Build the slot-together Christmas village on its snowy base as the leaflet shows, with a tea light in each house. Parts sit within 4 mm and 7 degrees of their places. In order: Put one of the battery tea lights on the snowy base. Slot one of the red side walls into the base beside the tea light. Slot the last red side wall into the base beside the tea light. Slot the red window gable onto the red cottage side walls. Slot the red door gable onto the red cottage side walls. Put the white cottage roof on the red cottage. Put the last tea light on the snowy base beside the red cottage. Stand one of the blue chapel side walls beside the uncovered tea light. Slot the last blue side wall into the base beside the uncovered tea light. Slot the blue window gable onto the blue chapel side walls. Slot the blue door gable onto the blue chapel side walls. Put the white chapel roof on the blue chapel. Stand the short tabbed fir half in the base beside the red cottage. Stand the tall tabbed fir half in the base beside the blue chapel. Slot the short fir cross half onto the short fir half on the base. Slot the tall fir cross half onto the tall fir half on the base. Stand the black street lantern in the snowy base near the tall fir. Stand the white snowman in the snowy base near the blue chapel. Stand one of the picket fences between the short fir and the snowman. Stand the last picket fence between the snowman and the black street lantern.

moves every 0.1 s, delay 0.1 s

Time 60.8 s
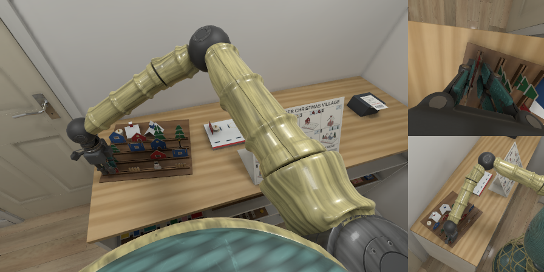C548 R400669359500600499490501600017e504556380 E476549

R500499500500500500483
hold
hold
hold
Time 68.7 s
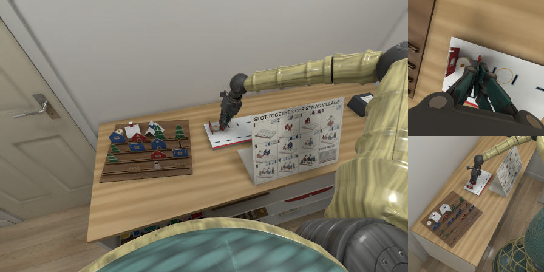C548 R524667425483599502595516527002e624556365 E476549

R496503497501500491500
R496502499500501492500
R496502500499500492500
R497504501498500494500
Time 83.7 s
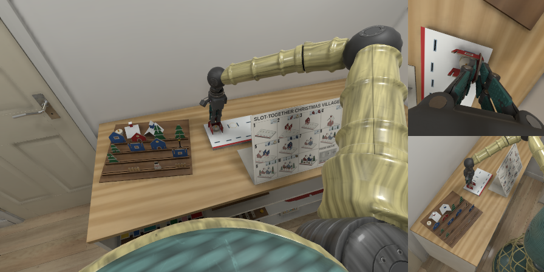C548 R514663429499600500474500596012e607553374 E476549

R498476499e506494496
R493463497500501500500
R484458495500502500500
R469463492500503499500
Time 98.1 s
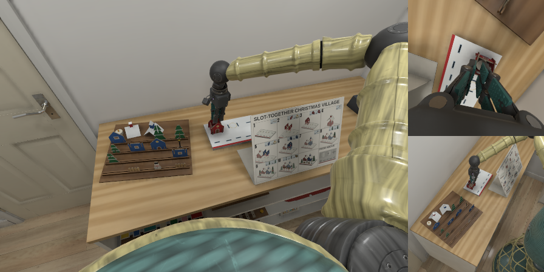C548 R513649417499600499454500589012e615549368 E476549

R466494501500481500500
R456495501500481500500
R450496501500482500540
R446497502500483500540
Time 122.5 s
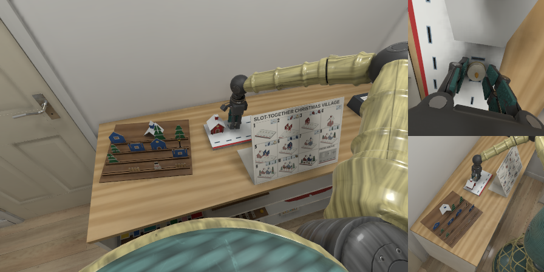C548 R540673430499600500490500599047e623559365 E476549

hold
hold
hold
R499489499
R499476499
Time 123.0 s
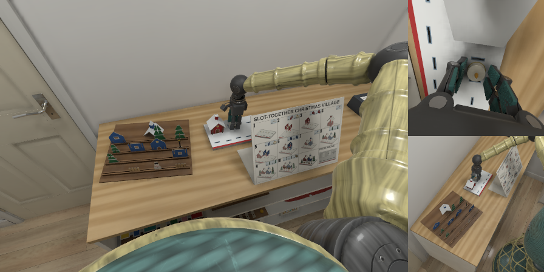C548 R540673430500600500490500599047e624559364 E476549

R497463498
R495455496
R488452491
R480455485
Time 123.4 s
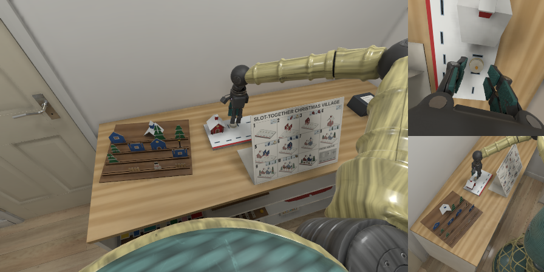C548 R537654428499600500490500599047e627553361 E476549

R471463479
R465473474
R460484470e485491509
R458494468500501500503
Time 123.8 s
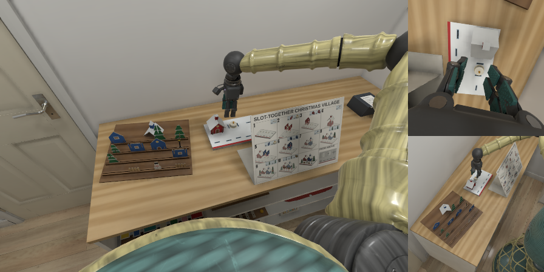C548 R526642419499600500490499599047e623547363 E476549

R457502468
R458506468499500500497
R458508468
R458509468
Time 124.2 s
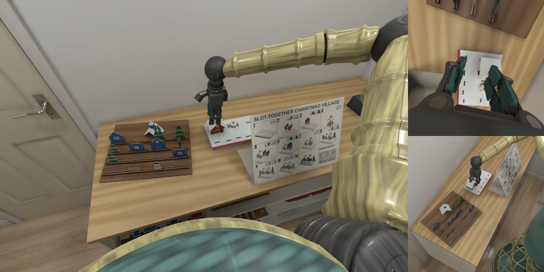C548 R507643406500600500490500600045e611544369 E476549

R458510468e469498516
R459510468e467500516
R460511468
R461511470
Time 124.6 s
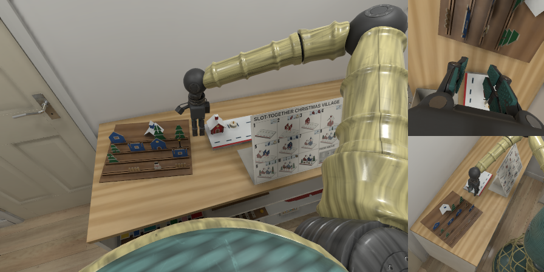C548 R489648392500600500490500600045e596542377 E476549

R466512474
R472512479
R481511485
R488510490
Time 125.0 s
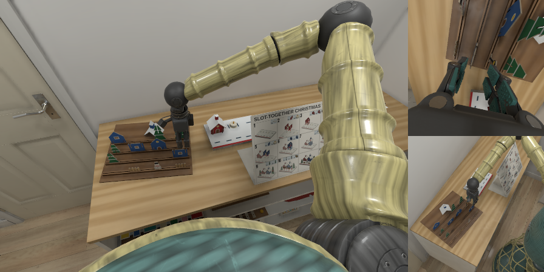C548 R476653382500600500490500600045e582543381 E476549

R494509495
R498507499
R500504500
hold
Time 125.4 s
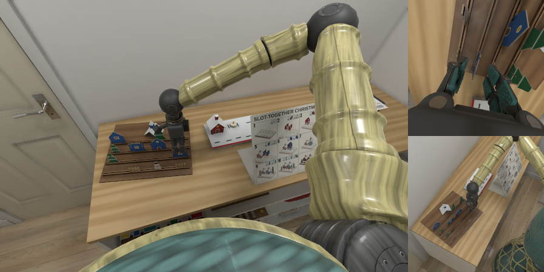C548 R474657380500600500490500600045e580544382 E476549

hold
hold
hold
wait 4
R500507500500500500472
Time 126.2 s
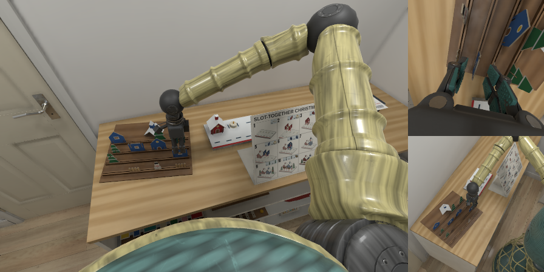C548 R474657380500600500490500600044e580544382 E476549

R500514500
R500517500
R499514499e498511503
R499511499
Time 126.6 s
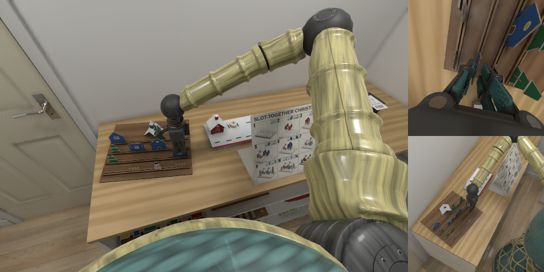C548 R474663380500600500490500600017e579548383 E476549

R500508499
R500505500
hold
hold
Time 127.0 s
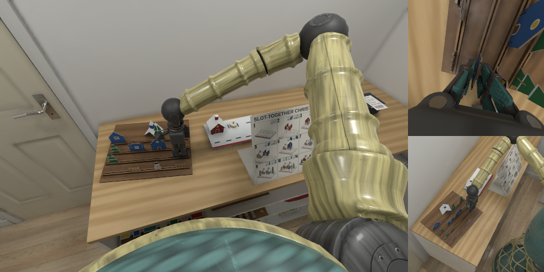C548 R474666380500600500490500600017e578550384 E476549

R500499500500500500483
hold
hold
hold
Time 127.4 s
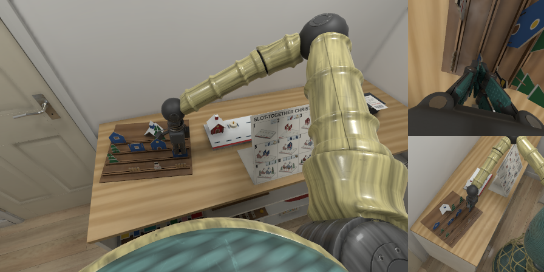C548 R474665380500600500490500600002e578550384 E476549

R500498499
R499492500
R499485500
R500480499
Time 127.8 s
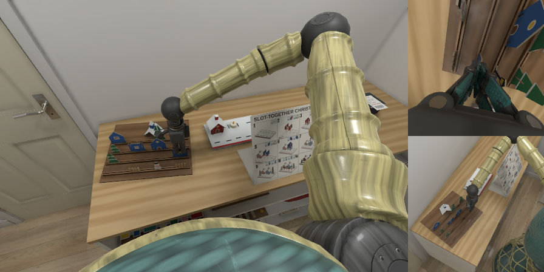C548 R474661380500600500490500600002e579548383 E476549

R500480499
R500487500
R500496500500500500500
hold
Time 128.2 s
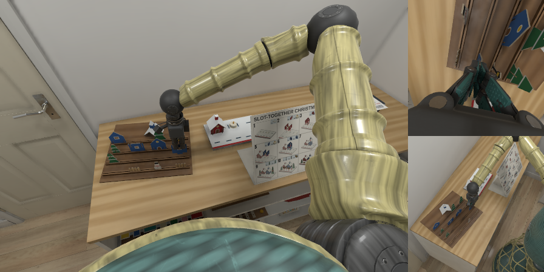C548 R474657380500600500490500600002e581545382 E476549

hold
hold
hold
R500492500500503500500
R502484502501508499500
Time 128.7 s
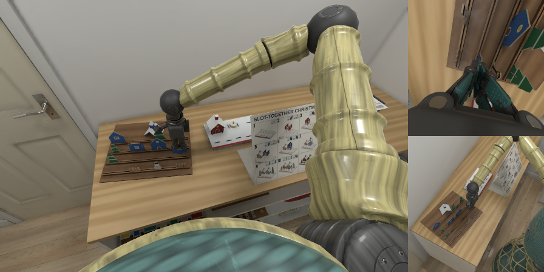C548 R474656380500600500492500600002e581544382 E476549

R506476505501513498500
R511471509502516498500
R519471516502517498500
R526473522502518497500
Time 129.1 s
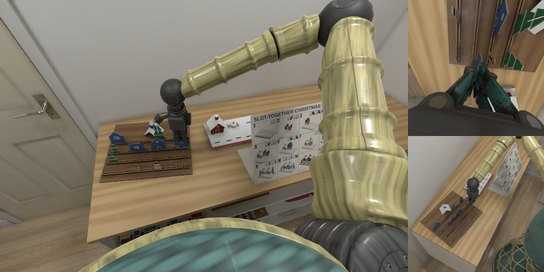C548 R479644384502600502514497599002e587537379 E476549

R532477527502518497500e530493487
R536480531502518498500
R539484533502517498500
R541486534503515498500
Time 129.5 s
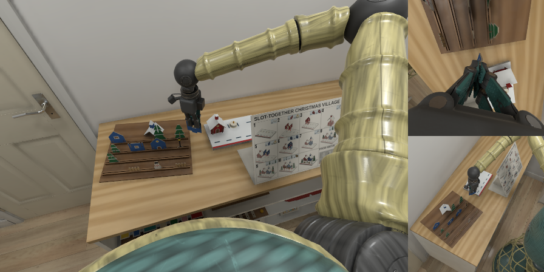C548 R494635397505600504540495592002e601535372 E476549

R541489534503516498500
R540491534503517498500
R538495533503518498500e521505490
R536501530504518497500e518507492
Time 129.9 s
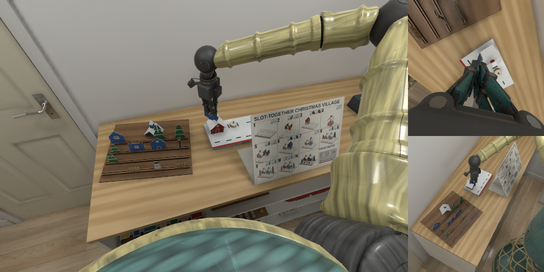C548 R512631412509599506561490579002e612536367 E476549

R532508527504518498500
R529512524504519498500
R524519520505519498500
R520525517505518498500
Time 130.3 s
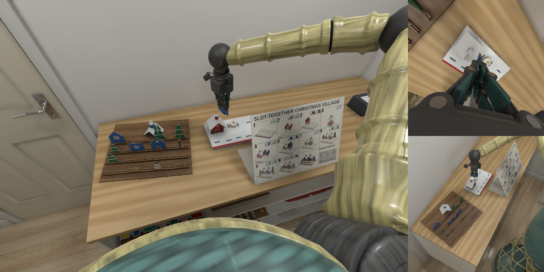C548 R526638423514599508582484555002e617539365 E476549

R515531513505517499500
R511535510505517499500
R507535505504515500500
R503531502504512500500
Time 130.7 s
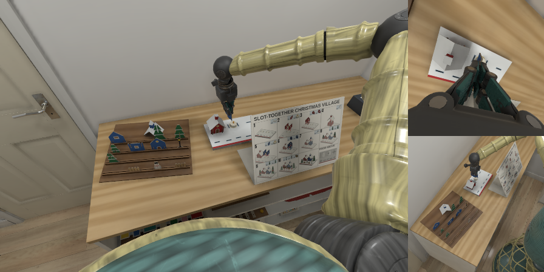C548 R530651427517598510592481535002e615543367 E476549

R501524501503508500500
R500516500502505500500
R500511499501503500500
R500507499
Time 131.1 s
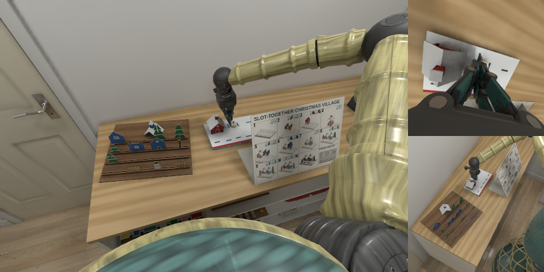C548 R531659427518598511595480525002e612546369 E476549

R499504499
hold
hold
hold
hold
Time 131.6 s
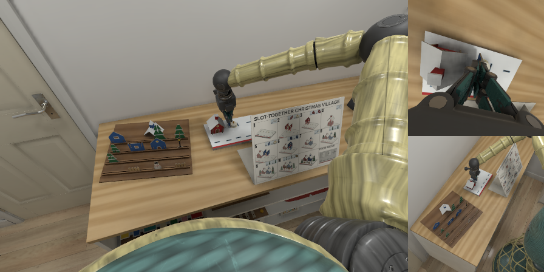C548 R531660427518598511595480525002e612546370 E476549

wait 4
R500503499
R499506499
R499507499
R499504499
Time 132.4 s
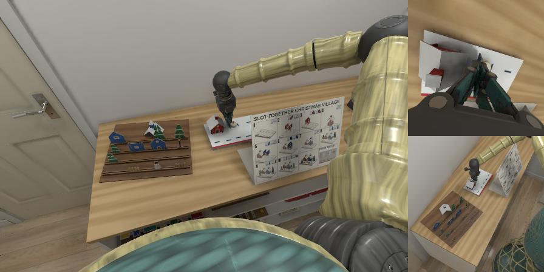C548 R530662427518598511595480525002e611547370 E476549

R498502499
R497502499
R496502499
R496502499
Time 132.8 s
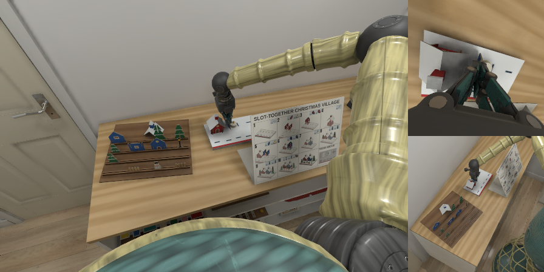C548 R530663427519598511594479525002e610547371 E476549

R499501499499500503500
R501501499498499507500
R504500499498499509500
R505501499497500509500
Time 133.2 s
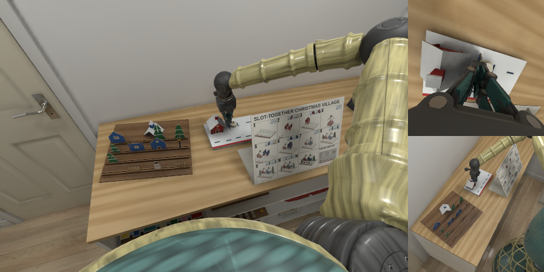C548 R530662427511599511595486526002e615549368 E476549

R505501499497500508500
R505502498497500506500
R503504500496500504500
R502505503494500503500
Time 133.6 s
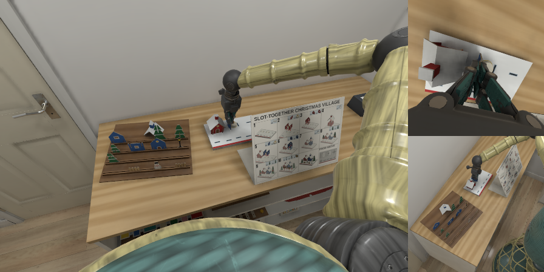C548 R533663427502600506596497527002e621551365 E476549

R500504504495500502500
R500504502497500502500
R500502501499500501500
hold
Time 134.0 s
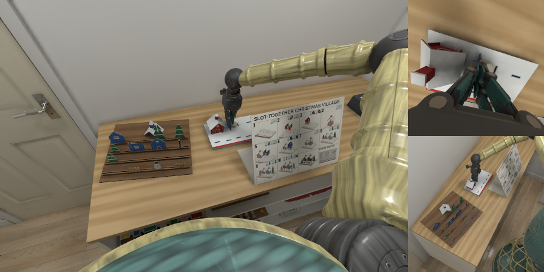C548 R533664428499600500596501527002e620553366 E476549

hold
R500502500501500500514
R500502500501500500506
hold
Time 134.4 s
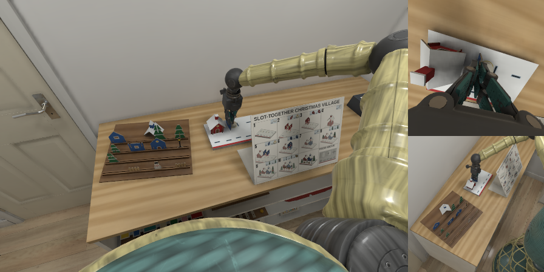C548 R533664428499600500596501527011e620553366 E476549

hold
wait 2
R499501500
R499499500500500500495
hold
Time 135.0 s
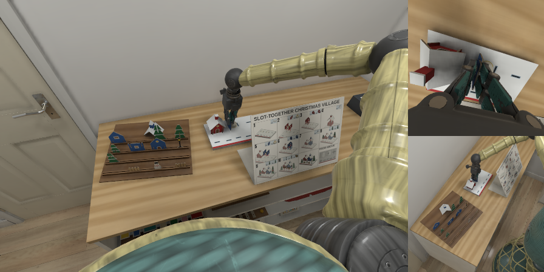C548 R533664428499600500596501527011e620553366 E476549

hold
R500499500
hold
hold
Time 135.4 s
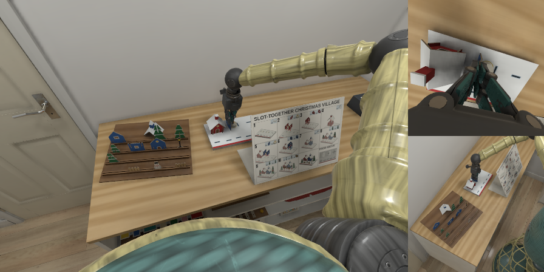C548 R533664428499600500596501527003e620553366 E476549

hold
hold
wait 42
R499500500501500500506
hold
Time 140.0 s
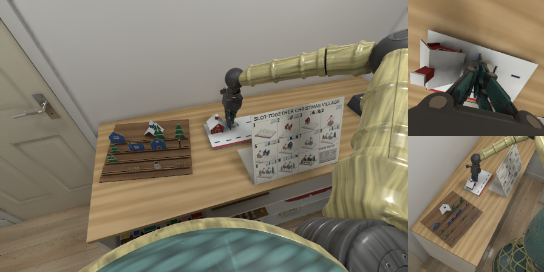C548 R533664428499600500596501527009e620553366 E476549

hold
R500499499
hold
hold
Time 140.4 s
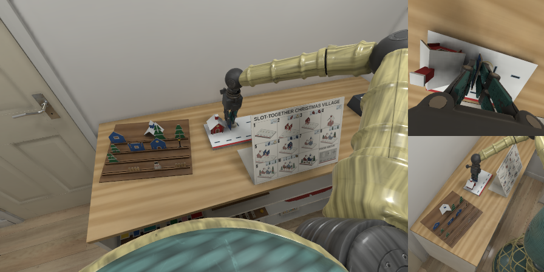C548 R533664428499600501596500527012e621553366 E476549

hold
R499488500e503499498
R499476500e506495495
R499467499500497500500e506491494
R498465498500494499500e507490493
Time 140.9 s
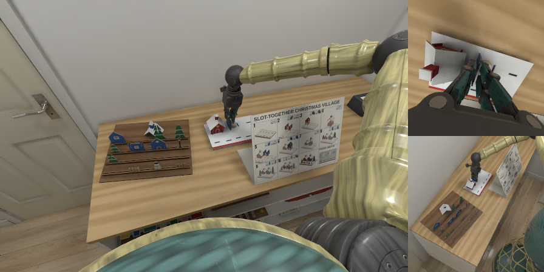C548 R533658428499600501596501527012e623551364 E476549

R491466497500489499500
R483472494499484500500
R473476490499481500500
R464481487500481499500
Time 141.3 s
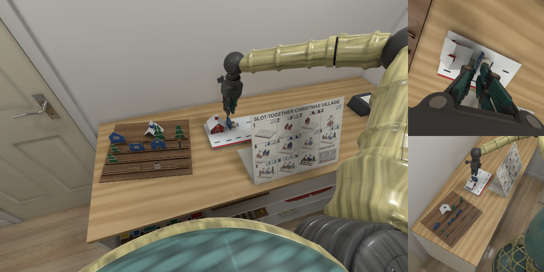C548 R528644426499600500589501545012e621546364 E476549

R455484484500483499500
R450489482499484500533
R449493481499485500500
R449495482500487500500
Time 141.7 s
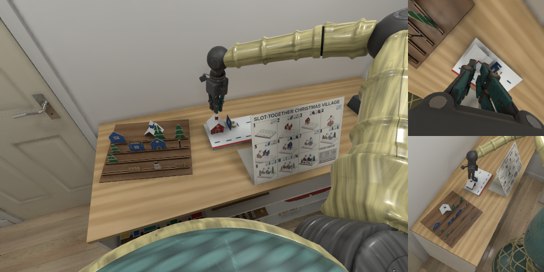C548 R509638419500600500575500566018e608541370 E476549

R448497481500489501500e464495516
R448499481500489501500e462498516
R449500481500488500500e460497515
R449501481500488500500
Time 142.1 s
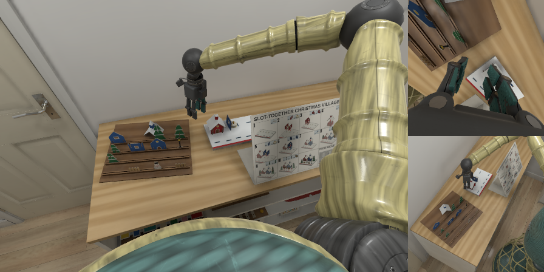C548 R487637412500600500562500579045e591538377 E476549

R448502481500488501500
R448502481500488501500
R449502481500489501500
R449503481500489501500
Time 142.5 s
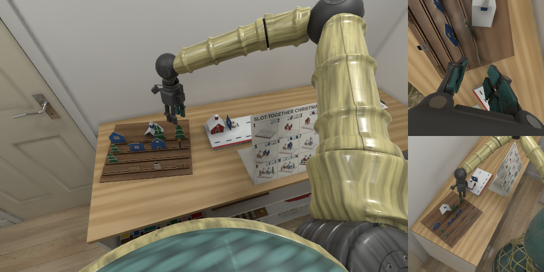C548 R464638404500600500547500588045e571537382 E476549

R449505482500488500500
R449507482500487500500
R450510481500486501500e455512505
R452513482500484501500
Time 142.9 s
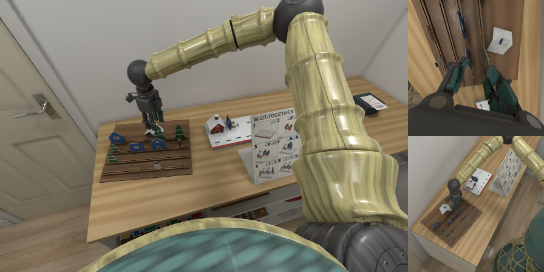C548 R442641396500600500530500596045e550540385 E476549

R458517484500483501500
R465519487500482501500
R476519491500484501500
R486518495500487501500
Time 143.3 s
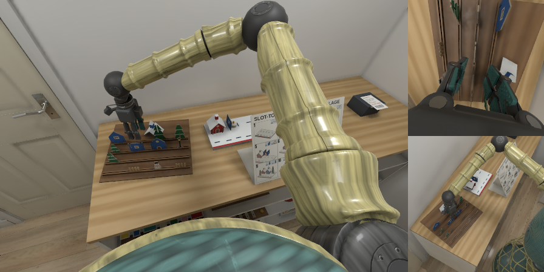C548 R425648389500600499504501600045e535546386 E476549

R494515498500490501500
R498511499501493500500
R500509500501496500500
R500507499
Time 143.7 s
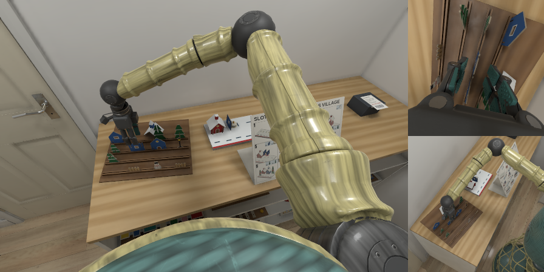C548 R423655389500600500490500600045e532550386 E476549

R500504500
hold
hold
hold
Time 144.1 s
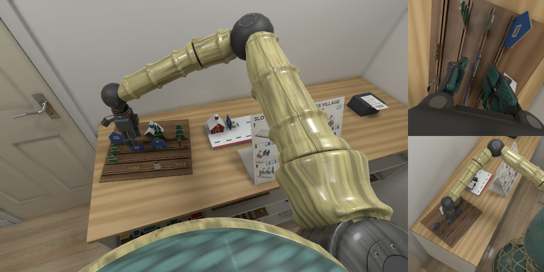C548 R423656389500600500490500600045e532550386 E476549

hold
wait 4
R500507500500500500472
R500515500
R500518500
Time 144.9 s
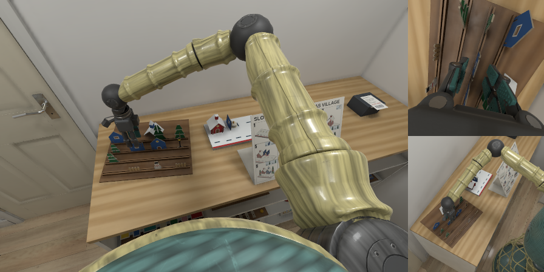C548 R422659389500600500490500600021e532552386 E476549

R500515500
R500512499
R500508499
R500504500
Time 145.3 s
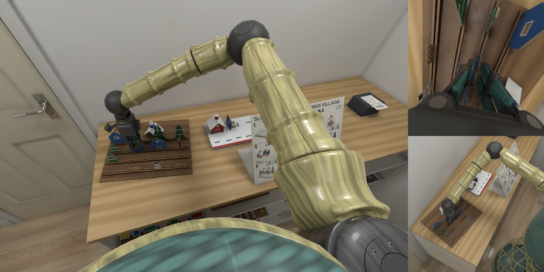C548 R423664389500600500490500600017e530555387 E476549

R500501500
hold
R500499499500500500483
hold
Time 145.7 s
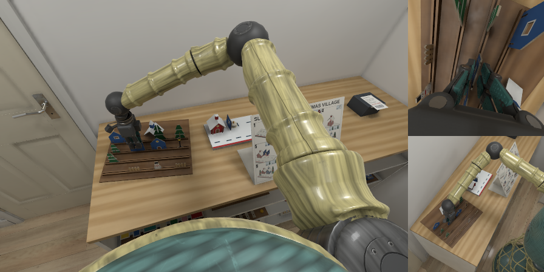C548 R423665389500600500490500600012e531555387 E476549

R500500500
hold
hold
hold
R500496500
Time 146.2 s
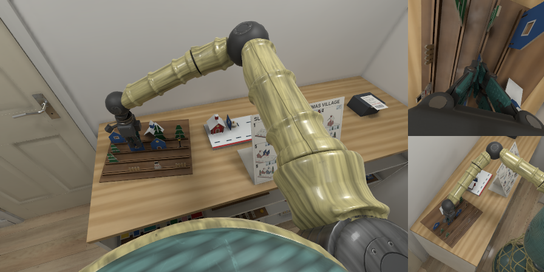C548 R423665389500600500490500600002e531555387 E476549

R500489500
R500482500
R500479500
R500483499
